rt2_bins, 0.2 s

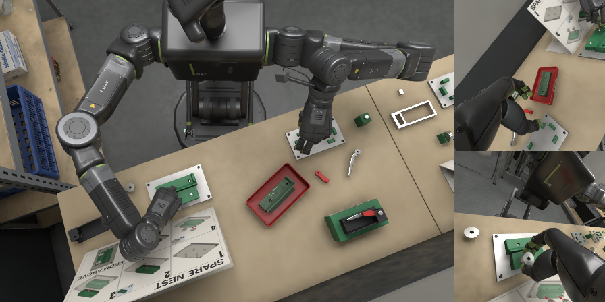R 512 -138 72, -1 -1 -100, -94 33 0, 21, tips 15 27 125, 24 62 126, 5 64 125, -10 42 56, -22 42 51. L 330 247 191, 0 0 -100, -100 7 0, 52, tips 15 -13 124, 23 -80 125, 6 -81 125, -10 -41 66, -21 -39 59. Base. Camera 574 45 1009, -23 0 -97, -1 100 0

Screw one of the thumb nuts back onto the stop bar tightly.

0 128 129 122 128 128 128 239 128 128 128 128 128 128 128 128 128 128 128 128 128 128 128 128 128 128 128 128 128 118 128 128 128 128 128 128 128 128 128 128 128 128 128 128 128 128 128 128
